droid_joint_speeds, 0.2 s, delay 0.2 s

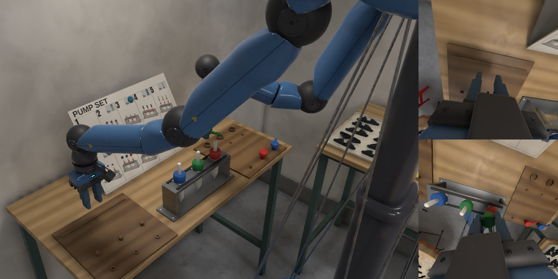R joints -32 15 94 0 -109 5, 454 16 1010, 0 0 -100, 45 -89 0, 30. L joints 20 32 44 0 -76 -20, 573 394 888, 0 0 -100, 0 -100 0, 30. Torso joints 845. Base. Camera -261 859 1710, 53 -64 -55, -76 -65 2

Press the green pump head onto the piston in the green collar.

[-0.17, 0.04, -0.05, 0.03, 0.03, 0.77, 0.78, 0.00, -0.01, 0.01, 0.00, -0.01, 0.00, 0.69, 0.000, 0.000, 0.000, 0.00]
